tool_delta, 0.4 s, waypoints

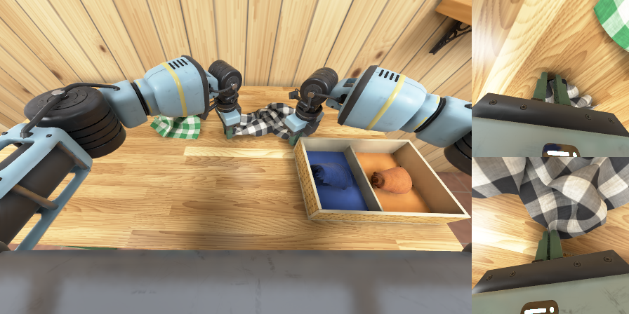R 207 428 370, 0 100 0, 87 0 49, 3. L -29 427 407, 0 100 1, -41 -1 91, 14. Base. Head 0 55. Camera 1242, 0 82 57, 100 0 0

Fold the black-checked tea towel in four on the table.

R500500504500500500501 L500500503500501500494
